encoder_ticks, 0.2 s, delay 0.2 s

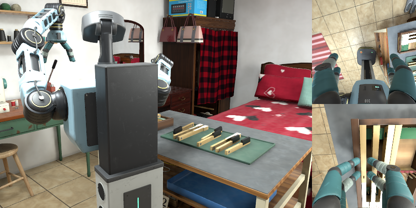R joints -57 142 18 61 -42 65 -16, 560 -451 74, 1 -3 -100, -98 -20 -1, 15, tips 18 -16 131, 19 15 131, -19 15 131, -19 -16 131. L joints 139 3 -111 42 -44 115 -49, 475 60 429, 0 0 -100, 0 -100 0, 112, tips 19 66 131, 19 -66 131, -19 -66 131, -19 66 131. Torso joints 615. Base. Camera -874 406 520, 81 -54 -23, -56 -83 0
1396,3659,2258,2744,1574,2789,1870,15,18,-16,131,19,15,131,-19,15,131,-19,-16,131,3630,2078,789,2531,1551,3356,1493,112,19,66,131,19,-66,131,-19,-66,131,-19,66,131,615,0,0,2048

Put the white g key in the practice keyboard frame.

1400,3660,2264,2724,1585,2820,1857,20,18,-18,131,19,17,131,-19,17,131,-19,-18,131,3630,2078,789,2531,1551,3356,1493,112,19,66,131,19,-66,131,-19,-66,131,-19,66,131,615,0,0,2048
